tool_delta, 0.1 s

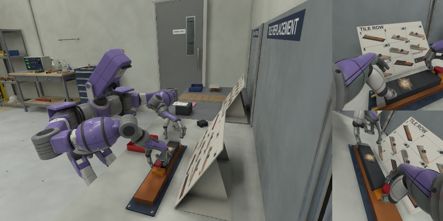R -57 482 677, -1 100 -1, 94 1 33, 33, tips 15 22 125, 23 71 126, 7 71 125, -10 41 66. L 17 459 866, 0 85 -53, -92 21 33, 68, tips 15 -5 124, 24 -88 126, 6 -88 125, -10 -40 66. Base. Camera 561, -2 35 94, 100 5 0

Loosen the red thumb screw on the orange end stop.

R501501500499500550500t500500500m500500500r500500500 L500500500500500500501t501500500i500500500m500500500r500500501 B500500500
